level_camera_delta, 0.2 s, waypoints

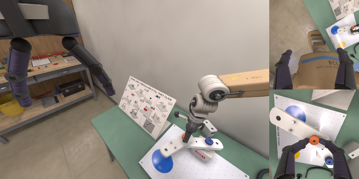R 264 503 284, 0 100 -1, 59 1 81, 26, tips 0 -21 146, 0 22 147. L -122 119 151, 0 100 0, 98 0 22, 126, tips 0 75 146, 0 -74 147. Base. Camera 665, 0 58 81, 100 0 0

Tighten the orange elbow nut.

R500500500500550500484t500503500i500495498 L500500500500500500500 B499500500
